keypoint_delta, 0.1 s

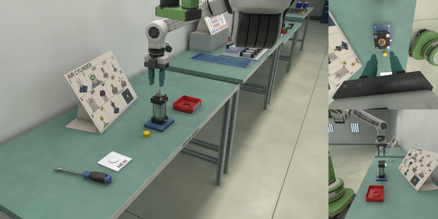R -30 460 1173, 0 100 0, 91 0 -41, 37. Base. Camera 684, 0 45 89, 100 -1 0

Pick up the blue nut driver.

R476509455492500489509500509 B500500500
